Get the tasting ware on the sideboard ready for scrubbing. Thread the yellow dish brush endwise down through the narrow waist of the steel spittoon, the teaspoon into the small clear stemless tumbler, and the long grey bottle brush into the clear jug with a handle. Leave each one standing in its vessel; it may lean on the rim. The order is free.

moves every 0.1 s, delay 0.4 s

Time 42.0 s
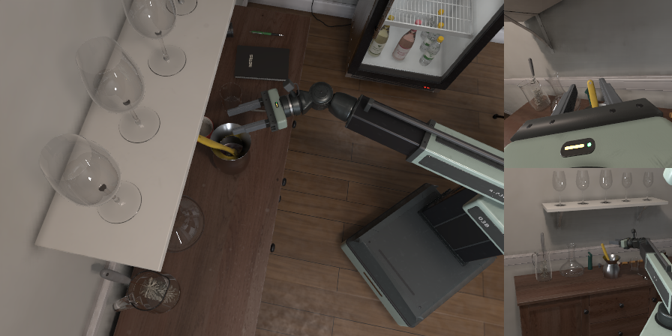C569 R485737374405516475475500597051e572726379

R510533535502512485500
R512535536502511484500
R512536534502510483500
R513536530501508482500
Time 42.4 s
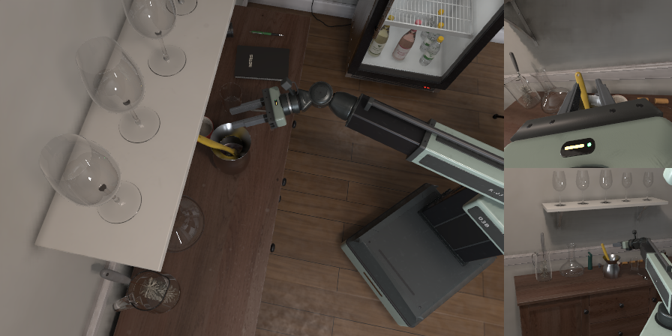C569 R487747384406531488488502599036e572726380

R513535526501507482500
R514534523500506481500
R514533520500506481500
R514531518499505481500
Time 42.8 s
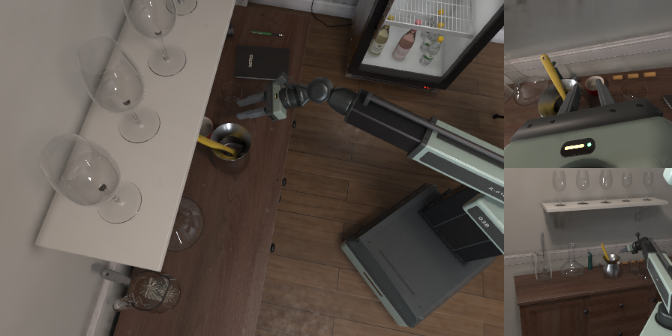C569 R492761399415552503503500600036e570726385

R514529516498504481500
R513527516498503481500
R513524515497502481500
R512522515496502481500
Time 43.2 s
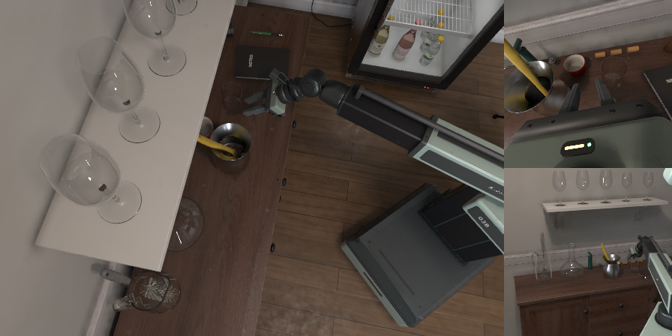C569 R498775409432573509512498599036e564726391

R512519515496502481500
R511515513497501482500
R510511511497500484500
R508507508497500487500
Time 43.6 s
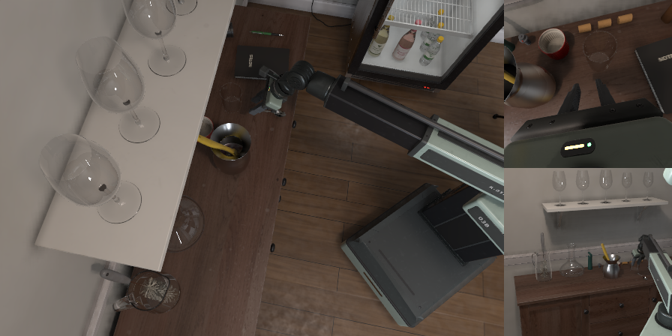C569 R504786416456589508516499599036e553726399

R506505506497501490500
R504502503
R501501501500500498500
hold
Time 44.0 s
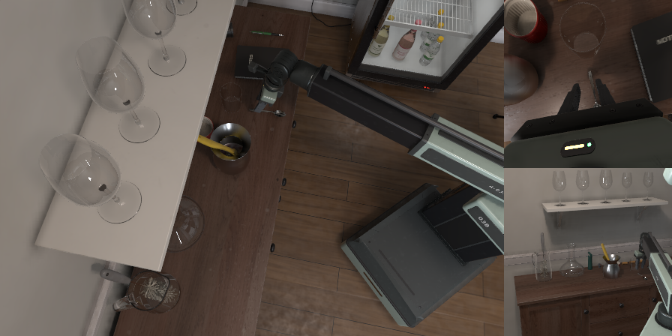C569 R508791421479598504517500599036e543726406

hold
hold
R500504500e500504500
R500512500e500512500
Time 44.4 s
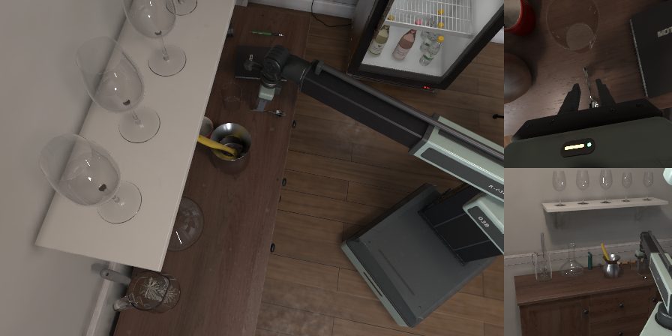C569 R510792423486599502518500598036e540726408

R500519500e500519500
R500523500e499521501
R500523500e500522501
R500519500e500519500
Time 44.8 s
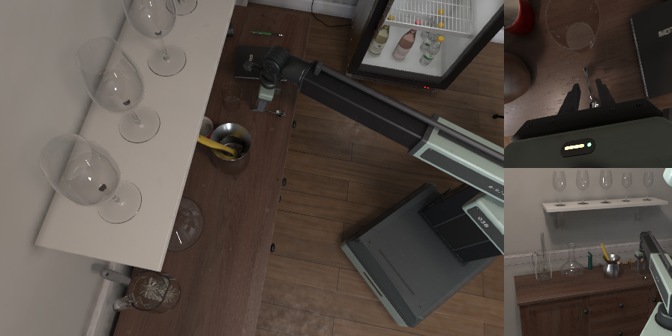C569 R510794423487599502518500598036e540728408

R500511500e500511500
hold
hold
R500500500500500500464
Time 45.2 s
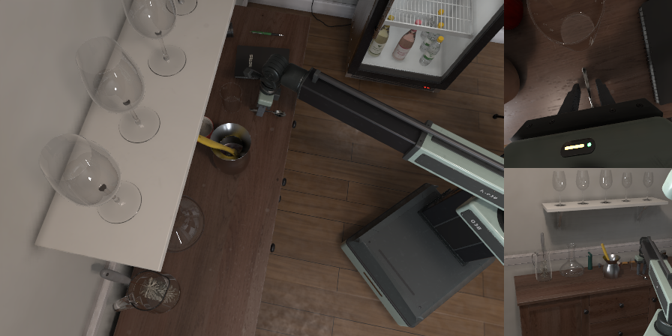C569 R510803423486599502518500598036e540736408

hold
hold
R500500500
hold
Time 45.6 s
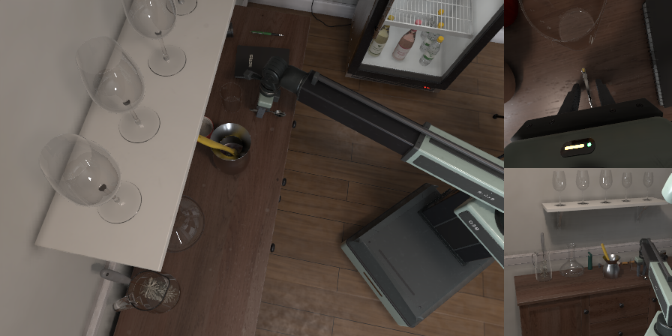C569 R510805423486599502518500598036e540738408

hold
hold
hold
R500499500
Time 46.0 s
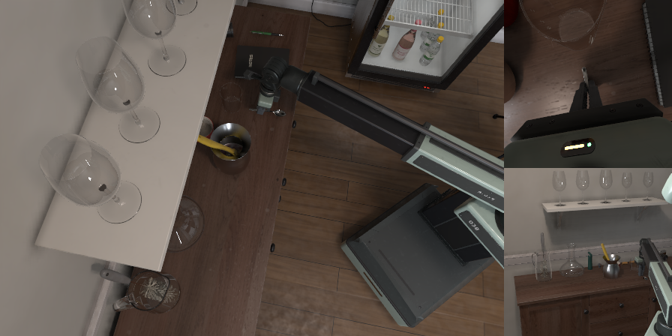C569 R510805423486599502518500598007e540738408

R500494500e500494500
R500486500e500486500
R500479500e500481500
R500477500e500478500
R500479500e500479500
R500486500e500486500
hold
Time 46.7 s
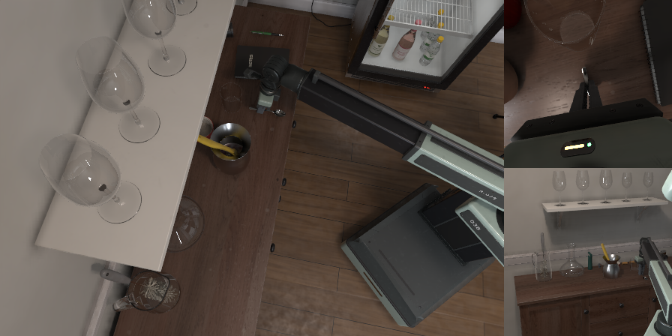C569 R510801423486599502518500598007e540733408

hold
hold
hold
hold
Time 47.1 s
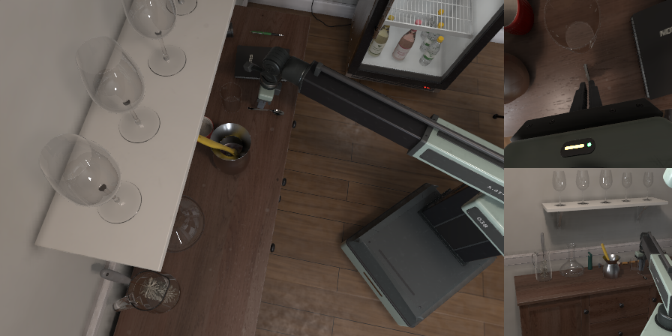C569 R510793423486599502518500598006e540727408

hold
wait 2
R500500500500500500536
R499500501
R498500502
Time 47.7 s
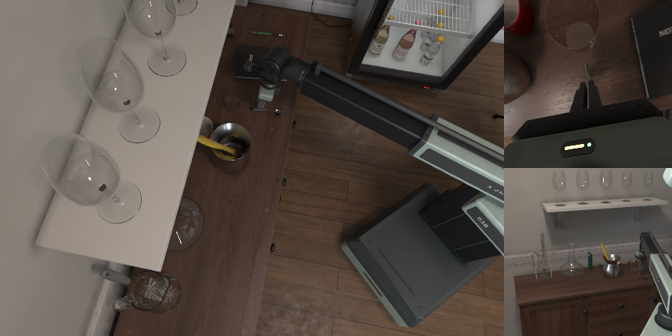C569 R510793423486599502518500598006e540727408

R497500502
R497500502
hold
hold
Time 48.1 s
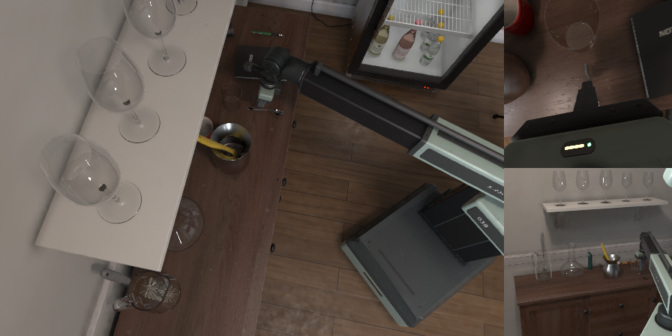C569 R509793423486599502518500598006e540727408

hold
R500502500
R500509500e499509501
R500517500e499517501
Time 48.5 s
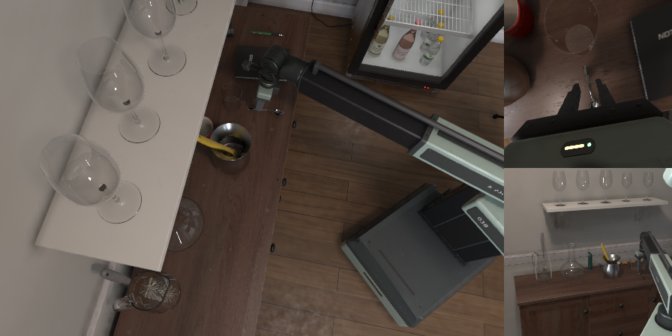C569 R508793424486599502518500598036e539727409

R500523500e498521501
R500523500e499522501
R500518500e499518501
R500509500e499509501
hold
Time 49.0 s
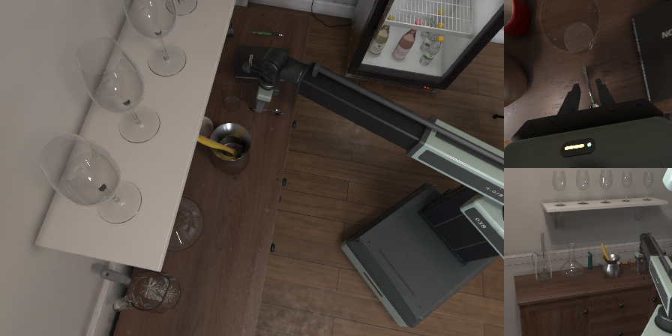C569 R508797424486599502518500598036e539731409

hold
R500499500500500500464
hold
hold
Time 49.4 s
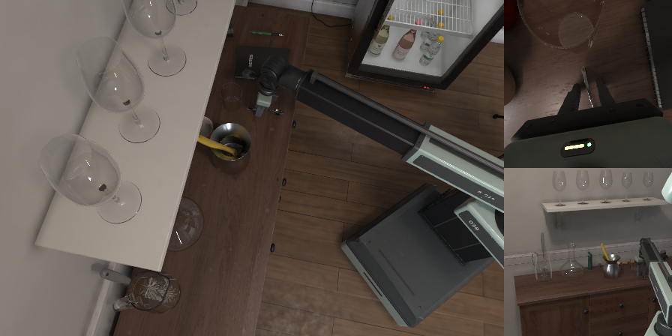C569 R508805424486599502518500598036e539738409

hold
hold
hold
hold
hold
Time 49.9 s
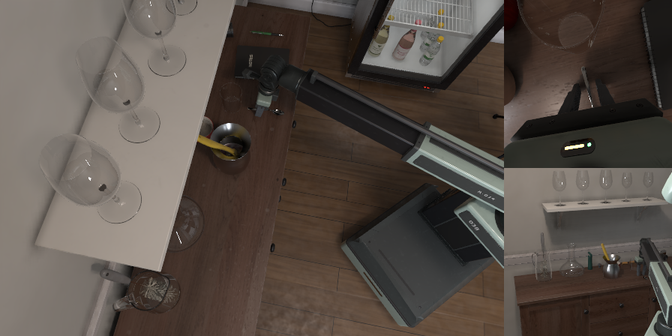C569 R508805424486599502518500598021e539738409

R500498500
R500492500e499492501
R500484500e499484501
R500478500e499480500
R500477500e499478500
R500481500e499481500
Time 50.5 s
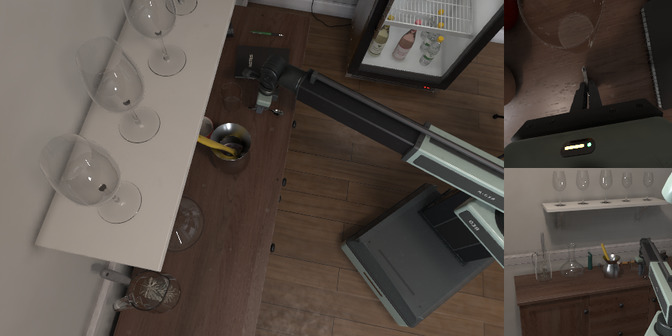C569 R508804424486599502518500598006e539738409

R500488500e499489500
hold
hold
R500501500
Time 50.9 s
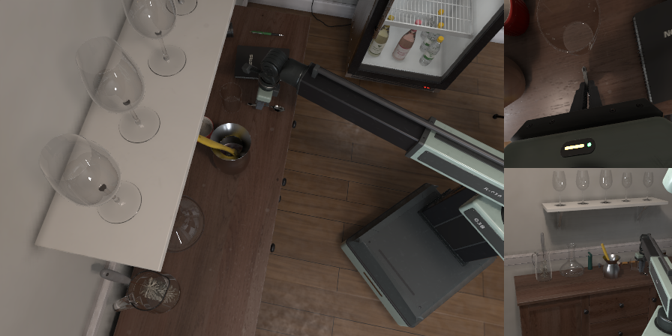C569 R508796424486599502518500598006e539730409

hold
hold
R500499495499498503500
R499497490498497507500
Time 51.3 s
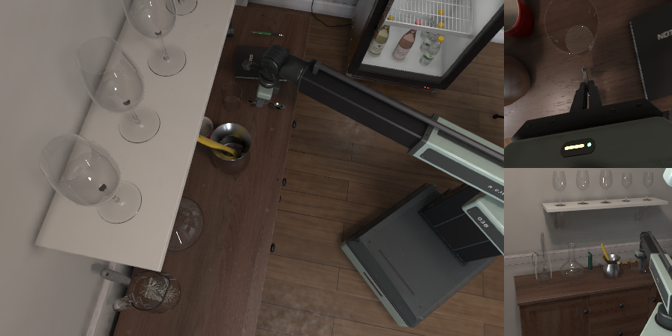C569 R508793424486599502518500598006e539727409

R497494486498496511500
R494492483498494514500
R491488484497493516500
R488485487497494518500
R484482492498495518500
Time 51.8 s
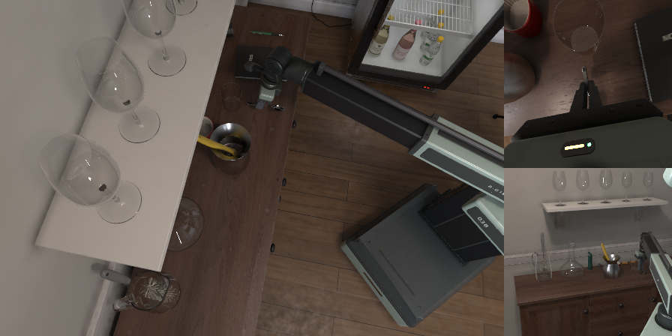C569 R508792421479598500514503599006e542727408

R482480496499495518500
R481478501499496518500
R481475505499497518500
R481472508500497519500
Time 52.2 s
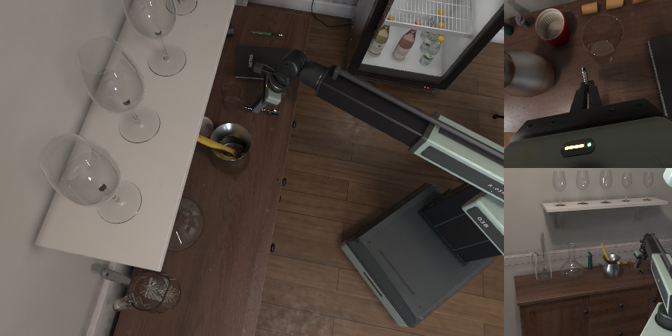C569 R502786414454588493502509600006e554727405

R481470510500498519500
R481468512500499519500
R482466514501499519500
R482464514501500519500
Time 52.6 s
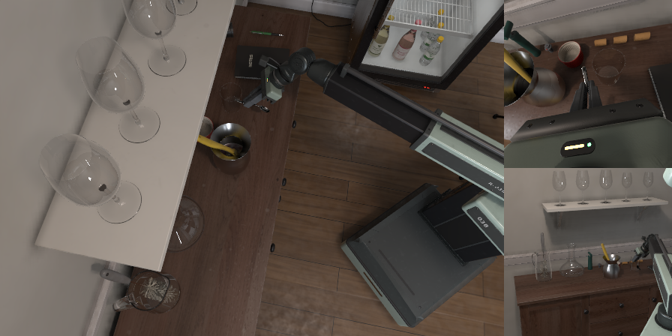C569 R495777415435575490495509599006e559727407

R482462513501500519500
R483461511501500519500
R485461510501501518500
R487465509501502516500
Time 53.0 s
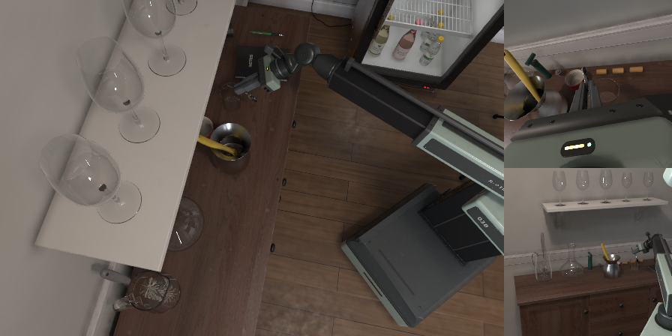C569 R487764421417555489491506599006e562727412

R489469508501501514500
R492475507500501511500
R495482505500501508500
R497490502
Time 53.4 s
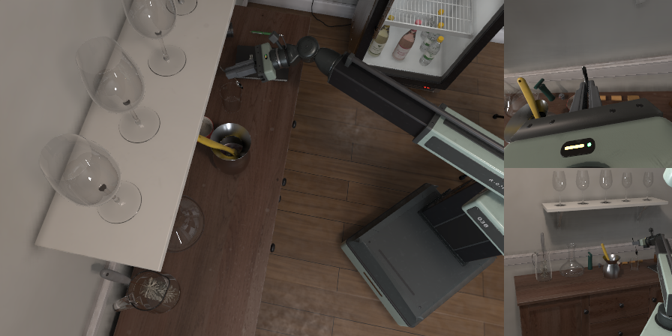C569 R479747426405530491491502600006e563727417

hold
R500499500500500501500
hold
hold
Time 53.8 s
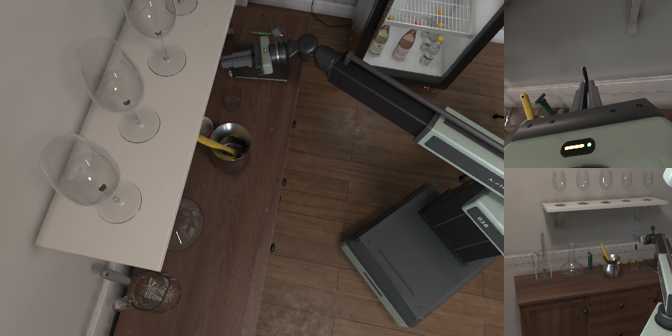C569 R477740428402519492492500600006e562727418

R500504499e500504500
R500509499e500509500
R500515500e500515501
R500521500e499519501
R500526500e499522501
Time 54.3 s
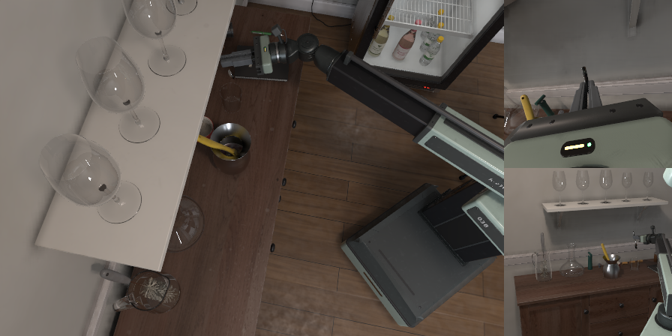C569 R477740428402518492492500600006e562728418

R500528500e499522500
R500527500e499522501
R500526500500500501500e499522500
R500524500e499522500
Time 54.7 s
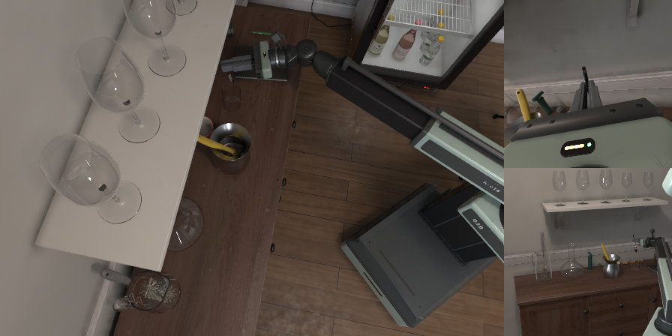C569 R477747428402518492492500600006e562733418

R500524500e499522501
R500525500e499522501
R500525500e499522501
R500524500e500522500
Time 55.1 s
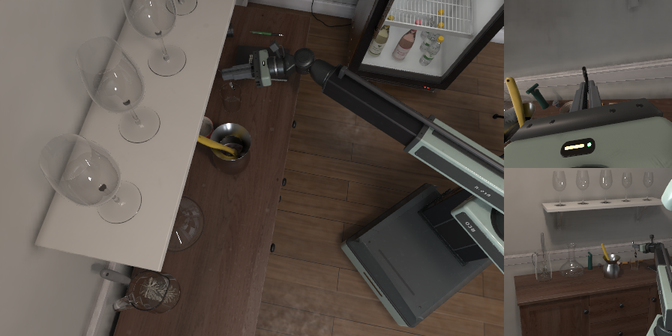C569 R477759428402519492492500600006e562746418

R500523500e500522500
R500524500e500522500
R500522500e500522501
R500518500e500522501
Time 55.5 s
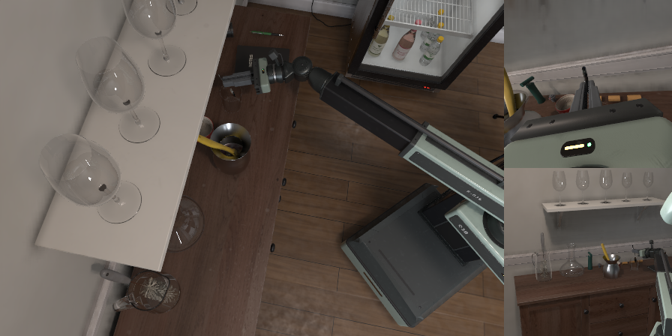C569 R477768428402520492492500600006e562753418

R500511500e500515501
hold
hold
hold
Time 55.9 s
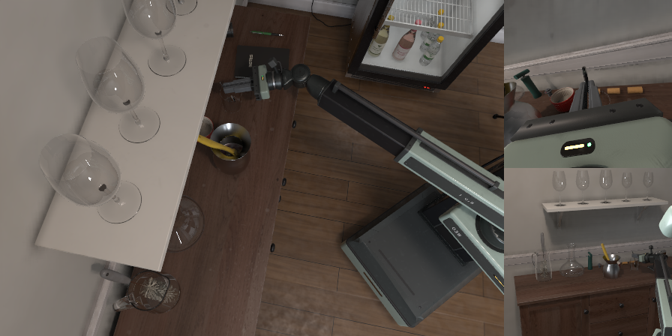C569 R477778428402518492492500600006e562766418

hold
R500500500500500500529
hold
hold
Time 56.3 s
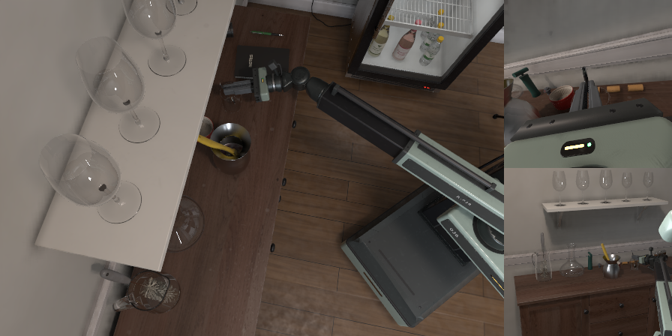C569 R477779428402518492492500600006e562767418

hold
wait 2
R502500500
R508500501
R516499502
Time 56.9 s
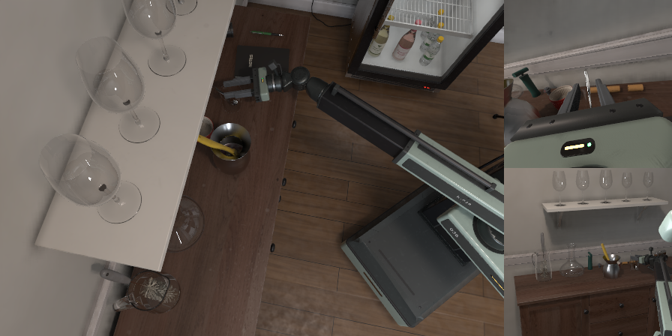C569 R477779428402518492492500600035e562767418

R526496502500499502500
R531491501499499504500
R530479501498499509500
R526468501498499514500
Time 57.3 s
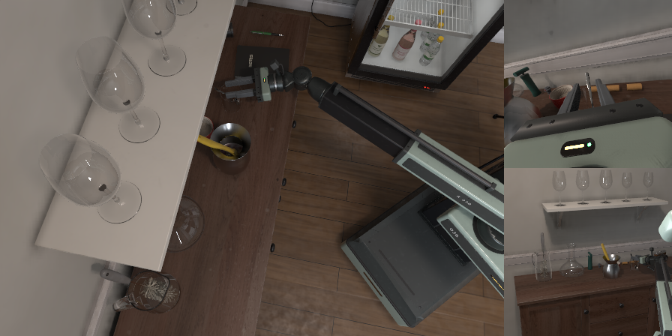C569 R479779429402518492492500600035e564767418

R524462501499499516500
R524460502499499517500
R522463502499500516500
R520468503499501514500
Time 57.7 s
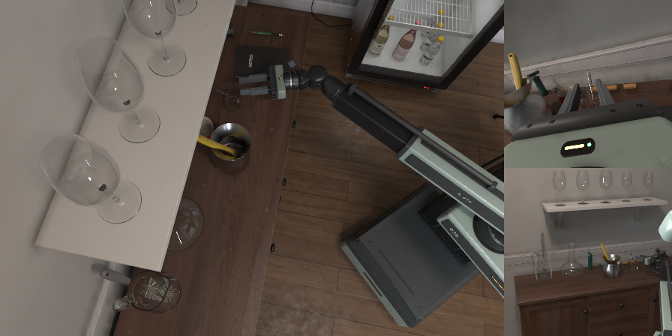C569 R493771429401506491491501600035e579767419

R516475504499501511500
R511482504499501508500
R505489502500501505500
hold
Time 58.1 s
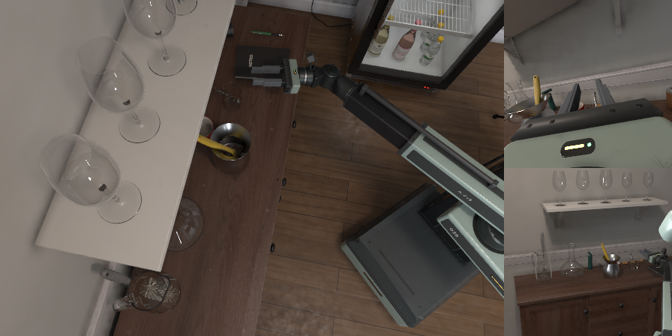C569 R502758430401486491491500600035e585767419

hold
hold
R500500500
hold
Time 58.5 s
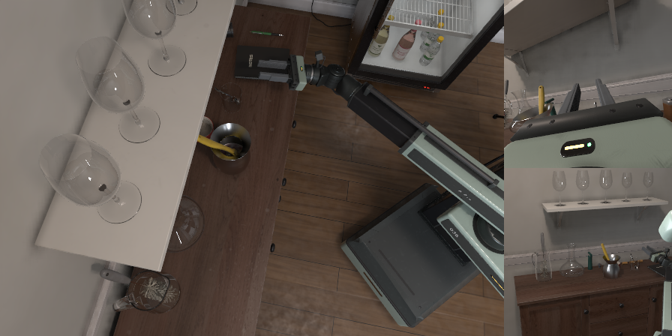C569 R506752431403477492492500600035e589767419

hold
hold
hold
hold
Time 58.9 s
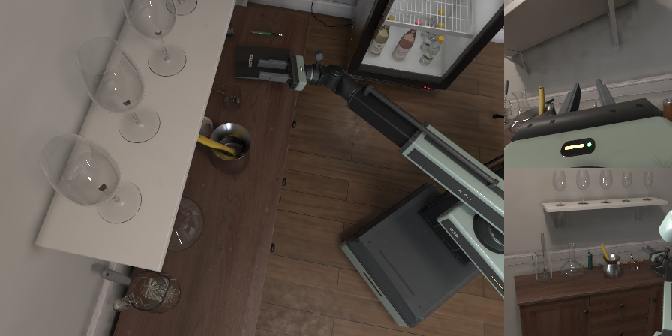C569 R506751431403477492492500600035e589767419

hold
hold
hold
hold
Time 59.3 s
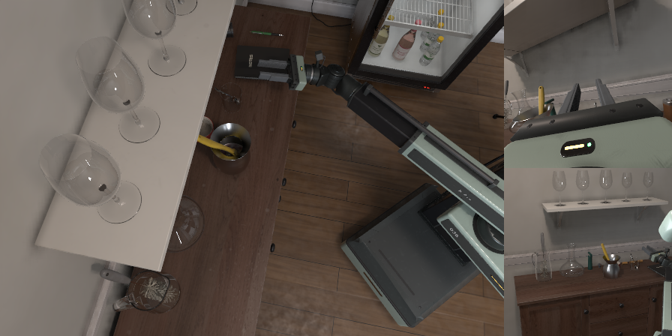C569 R506751431403477492492500600035e589767419

done
